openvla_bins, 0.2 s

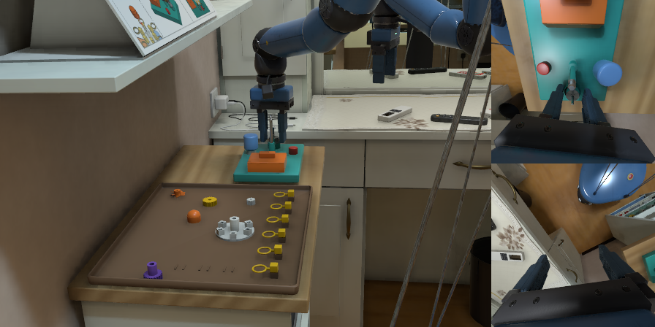R 366 -235 1534, 5 94 34, -48 32 -81, 94. L 67 -66 1415, 5 94 34, -95 -6 32, 36. Base. Camera 481, -5 -94 -34

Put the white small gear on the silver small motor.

128 128 128 128 128 128 255 128 128 128 128 128 128 102 128 128 128
